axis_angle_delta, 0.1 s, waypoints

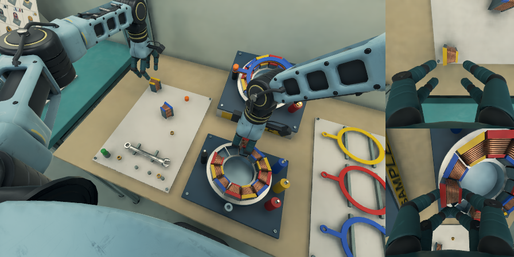R 424 -9 966, 0 2 -100, -100 1 0, 26, tips 19 -19 130, 19 23 131, -19 6 130, -19 -3 130. L 592 411 978, 0 0 -100, -100 1 0, 44, tips 18 30 131, 19 -30 131, -19 -29 131, -19 29 131. Base. Camera 121 29 1445, 51 21 -83, 38 -93 0

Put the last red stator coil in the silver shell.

right position: -0.1 0.0 -0.2; rotation: -1.00 0.01 -0.03 0.1; gripper: 1.1; thumb: 0.0 2.3 -1.0; index: 0.0 -4.1 -2.4; middle: 0.0 -3.3 -2.5; ring: 0.0 3.4 -2.7
left position: 0.0 -0.1 0.0; rotation: -1.00 -0.01 0.00 0.6; gripper: 4.4; thumb: 0.0 0.0 0.0; index: 0.0 0.0 0.0; middle: 0.0 0.0 0.0; ring: 0.0 0.0 0.0
base: 0.0 0.0 0.0
